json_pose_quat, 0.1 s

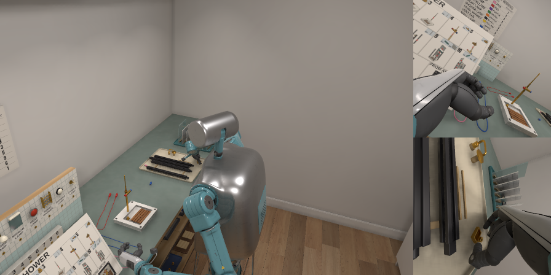R 386 -605 12, -43 -26 -86, 52 -85 0, 25, tips 17 20 106, 17 75 108, 6 44 74. L 348 303 111, 36 -89 -26, -93 -38 0, 31, tips 15 -23 125, 21 -70 125, 4 -70 125. Base. Camera -210 1093 1125, 28 -85 -46, -94 -34 6
{"right": {"position": [0.386, -0.605, 0.012], "rotation": [0.069, 0.929, 0.263, -0.251], "gripper": 0.025, "thumb": [0.017, 0.020, 0.106], "index": [0.017, 0.075, 0.108], "middle": [0.006, 0.044, 0.074]}, "left": {"position": [0.348, 0.303, 0.111], "rotation": [0.340, 0.659, -0.442, 0.504], "gripper": 0.031, "thumb": [0.015, -0.023, 0.125], "index": [0.021, -0.070, 0.125], "middle": [0.004, -0.070, 0.125]}, "base": [0.000, 0.000, 0.000]}

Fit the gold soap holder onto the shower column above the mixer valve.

{"right": {"position": [0.386, -0.605, 0.010], "rotation": [0.069, 0.929, 0.263, -0.250]}, "left": {"thumb": [0.016, -0.023, 0.125], "middle": [0.004, -0.069, 0.125]}}
